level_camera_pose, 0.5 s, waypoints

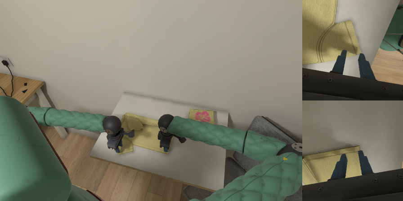R 44 976 568, 0 100 -1, -29 -1 -96, 28. L -215 978 571, 0 100 0, -29 0 -96, 30. Base. Camera 1017, -3 73 68, 100 4 0
R511744392500600499471499404028 L446745393500600500471500404030 B500500500

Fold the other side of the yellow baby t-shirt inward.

R510745391500600500471500404028
